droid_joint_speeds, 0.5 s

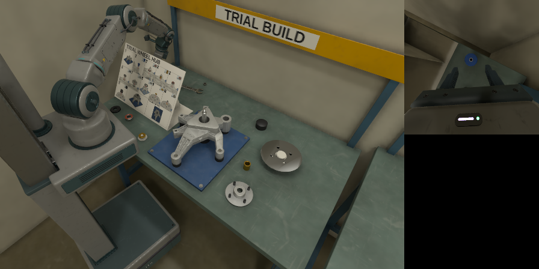R joints -34 68 -11 60 38 60 58, 600 394 96, -20 33 -92, 77 64 6, 64. Torso joints 605. Base. Camera -64 -734 882, 46 50 -73, 74 -67 1

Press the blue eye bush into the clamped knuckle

[-0.01, 0.03, 0.01, 0.00, 0.07, -0.01, 0.18, 0.42, 0.000, 0.000, 0.000, 0.000]
